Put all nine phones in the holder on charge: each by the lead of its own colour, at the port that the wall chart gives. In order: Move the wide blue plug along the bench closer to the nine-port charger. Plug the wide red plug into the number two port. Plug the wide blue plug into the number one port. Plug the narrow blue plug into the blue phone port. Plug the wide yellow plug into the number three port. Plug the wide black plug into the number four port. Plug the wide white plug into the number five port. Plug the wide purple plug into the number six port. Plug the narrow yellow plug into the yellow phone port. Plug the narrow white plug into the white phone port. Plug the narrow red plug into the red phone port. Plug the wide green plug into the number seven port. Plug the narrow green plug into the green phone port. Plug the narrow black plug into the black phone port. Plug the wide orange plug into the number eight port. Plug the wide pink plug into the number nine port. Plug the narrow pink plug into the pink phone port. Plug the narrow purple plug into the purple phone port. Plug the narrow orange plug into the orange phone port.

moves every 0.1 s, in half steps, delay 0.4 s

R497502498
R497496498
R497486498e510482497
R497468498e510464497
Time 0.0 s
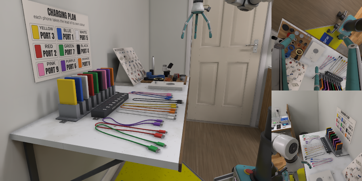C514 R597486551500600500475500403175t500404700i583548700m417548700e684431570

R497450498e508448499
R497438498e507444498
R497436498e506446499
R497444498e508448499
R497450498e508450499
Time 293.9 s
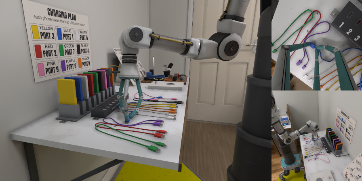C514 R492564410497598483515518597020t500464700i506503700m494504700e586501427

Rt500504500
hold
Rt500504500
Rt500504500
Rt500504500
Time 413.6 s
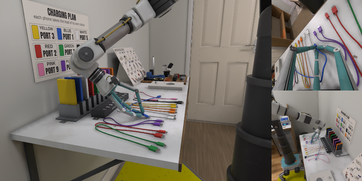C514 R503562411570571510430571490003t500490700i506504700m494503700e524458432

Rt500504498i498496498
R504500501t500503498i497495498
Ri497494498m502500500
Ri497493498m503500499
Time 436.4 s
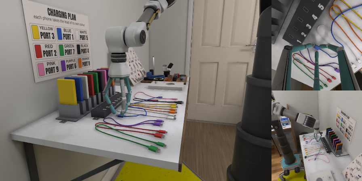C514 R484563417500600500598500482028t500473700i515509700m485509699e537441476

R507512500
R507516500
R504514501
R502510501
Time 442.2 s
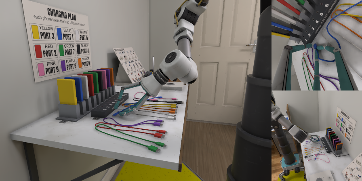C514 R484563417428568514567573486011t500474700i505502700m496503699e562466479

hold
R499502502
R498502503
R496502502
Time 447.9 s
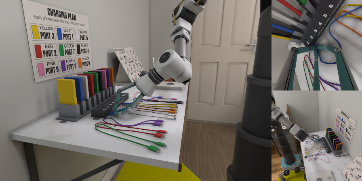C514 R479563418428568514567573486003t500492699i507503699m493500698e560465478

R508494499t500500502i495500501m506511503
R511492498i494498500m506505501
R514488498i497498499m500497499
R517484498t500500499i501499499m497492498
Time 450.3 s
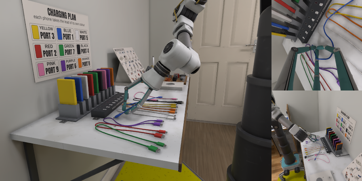C514 R491562414440579515576561481002t500491700i506503700m494504700e561463480

R502502501
hold
Rt500488499i512507500m489506499
hold
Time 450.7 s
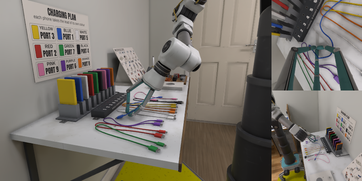C514 R493563414445582515579557479002t500491700i506503700m494504700e560464480

Rt500488500i509505500
hold
hold
hold
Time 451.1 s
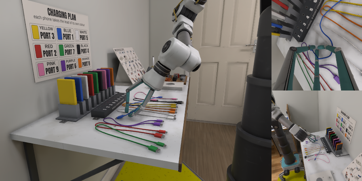C514 R493563414445582515579557479022t500481699i515508700m486508699e560464480

hold
hold
hold
hold
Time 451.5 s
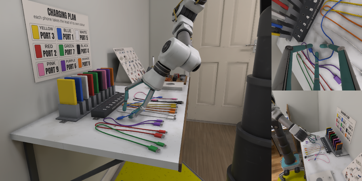C514 R493563414445582515579557479029t500476700i517510700m483510699e560464480

hold
R499498502495500486500
R496494502492500474500e468464509
R490490503489500464500
R492490501490500460500
R490490503490500460500
R492490501490500460500
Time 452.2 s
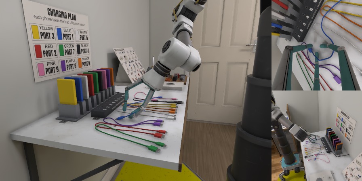C514 R493563414448584514581554478029t500476700i517510700m483510699e559461481

R492490501488500459500
R492490501488500459500
R490490503490500460500
R493492502490500463500
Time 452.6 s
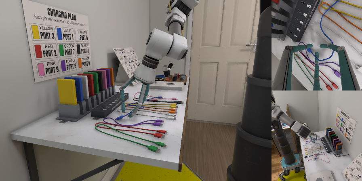C514 R493562414471595508592531475029t500476700i517510700m483510699e551453482

R496494502493500472500
hold
hold
hold
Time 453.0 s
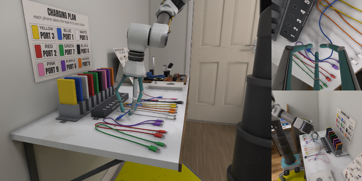C514 R492560414494600502596507474029t500476700i517510700m483510699e544446480

R502502501
hold
R502508504
R503512510
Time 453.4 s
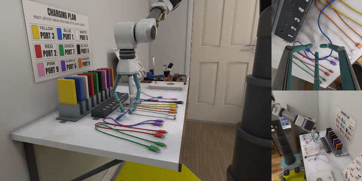C514 R492560414500600500597500474029t500476700i517510700m483510699e542444479

R502516514
R502516514
R500516513
R500516513
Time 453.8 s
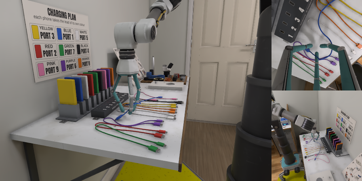C514 R492561414500600500597500474029t500476700i517510700m483510699e542445479

hold
hold
hold
hold
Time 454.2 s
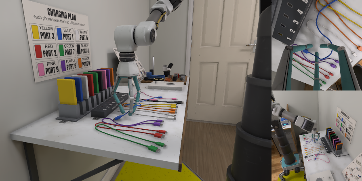C514 R492563416500600500597500474029t500476700i517510700m483510699e543446479

Rm484509501
hold
Rm484509500
hold
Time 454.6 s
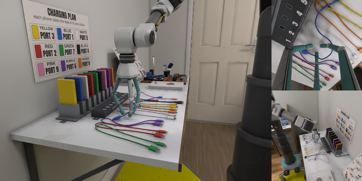C514 R492564417500600500597500474029t500476700i517510700m483510699e543446479

hold
hold
hold
hold
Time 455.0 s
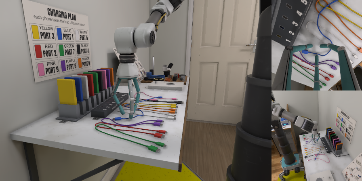C514 R492564417500600500597500474044t500476700i517510700m464521700e543446479

hold
R500482500
R495462496
R480448490
R469450484500506500500
R471466486500540500500e481490486
R486484492500580500500e496510489
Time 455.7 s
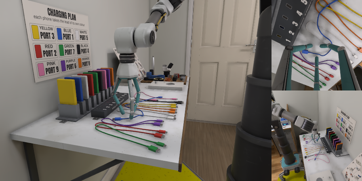C514 R492562417500600500597500474045t500476700i517510700m463521700e543445480

R498496499500608500500e511526496
R503502502500620500500
R503502502499622502500
R502502501499622502500
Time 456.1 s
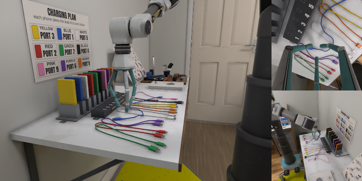C514 R487554414500600500590500456045t500476700i517510700m463521700e540442479

R502502501500622500500e518534493
R503502500500622500500
R502502501500622500500
R502502501500622500500
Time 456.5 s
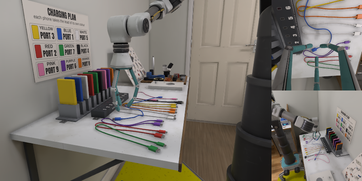C514 R487554414500600500538500408045t500476700i517510700m463521700e545449479

R503500502500622500500
R503500502500622500500e517534488
R502502501502622501500
R502502501502622501500
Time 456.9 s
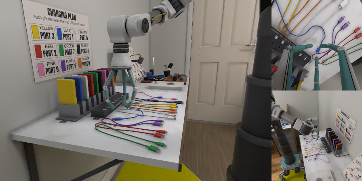C514 R487554414500600500476500403045t500476700i517510700m463521700e549455478

R503502500500622500500
R504500501499622502500
R502500501499622502500e520536480
R503502502502622501500
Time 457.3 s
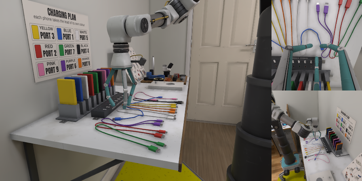C514 R487554414500600500417500444045t500476700i517510700m463521700e553461476

R502502501500622500500
R503502500500622500500
R503502500500622500500e520538470
R503502500502622501500
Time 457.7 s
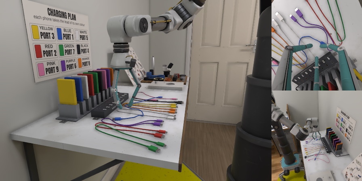C514 R487554414500600500401500513045t500476700i517510700m463521700e557468474

R502502501502622501500
R500504500502616501500
R480514493500582500500
R462524487500544500500e469510454
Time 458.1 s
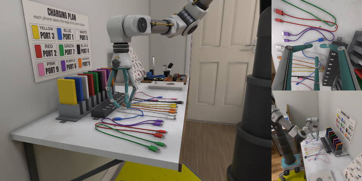C514 R487554414500600500442500581045t500476700i517510700m463521700e562475469

R462522487
hold
hold
hold
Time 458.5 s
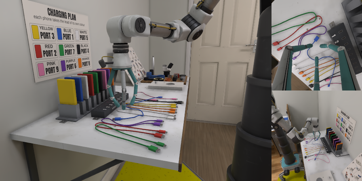C514 R485556413500600500490500600045t500476700i517510700m463521700e563481461

hold
hold
Ri502501500m516491500
hold
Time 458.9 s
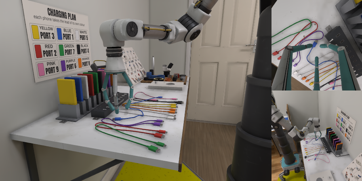C514 R481558412500600500493500600045t500476700i517510700m463521700e560480460

Rm514492500
hold
hold
hold
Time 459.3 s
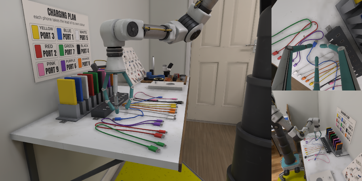C514 R481558412500600500493500600039t500476700i518510700m472516700e561480460

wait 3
Rt500517498
hold
Rt500517497
Rt500516496
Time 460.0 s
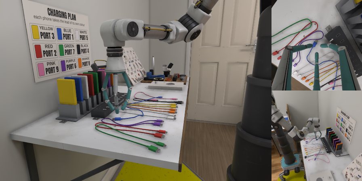C514 R481558412500600500493500600032t500477700i519511700m481511700e561480460

Rt500512497
hold
hold
hold
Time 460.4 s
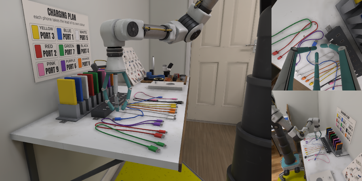C514 R481558412500600500493500600018t500503695i519511700m481511700e561480460

hold
Rt500511494
hold
hold
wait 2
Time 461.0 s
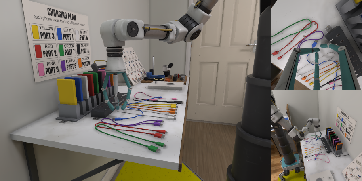C514 R481558412500600500493500600025t500513691i519511700m481511700e561480460

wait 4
Rt500477511
Rt500477510
Rt500480507
Rt500490502
hold
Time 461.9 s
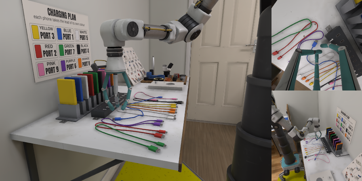C514 R481558412500600500493500600023t500510692i519511700m481511700e561480460

Rt500497500
hold
hold
hold
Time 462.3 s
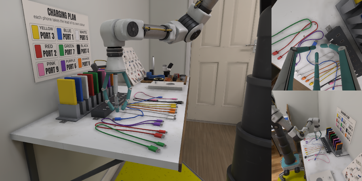C514 R481558412500600500493500600025t500487700i519511700m481511700e561480460

Ri488493500m510494500
Rm513493500
Ri489494499m511494499
hold
Ri498499500
hold
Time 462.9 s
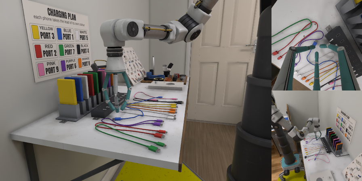C514 R481558412500600500493500600009t500487699i508505700m491505700e561480460

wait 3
Rt500505500i496498500m504498500
hold
Rt500505500m504498500
Rt500505500
Rt500505500
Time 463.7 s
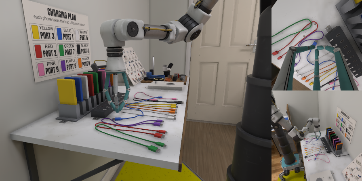C514 R481558412500600500493500600002t500490699i505503700m494503700e561480460

Rt500503499i494497498m505497498
Rt500505498i492495497m509495497
hold
hold
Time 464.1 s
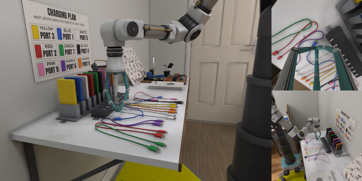C514 R481558412500600500493500600000t500494700i505502701m495502700e561480460

Rt500494498i505503499m495503499
hold
Rt500492499
Rt500489501
Rt500488501
Rt500488501
Rt500490501
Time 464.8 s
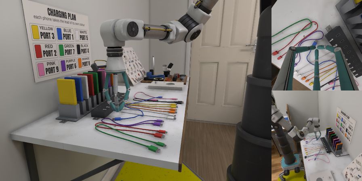C514 R481558412500600500493500600009t500487698i509505700m491505700e561480460

hold
hold
hold
R502522501
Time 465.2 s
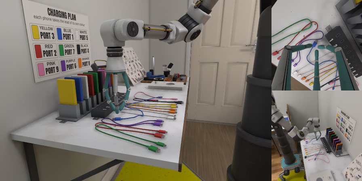C514 R481558412500600500493500600021t500471699i510505700m490505700e561480460

R502540501500502500500
R502544501
R502532501
R502520501
R503516502
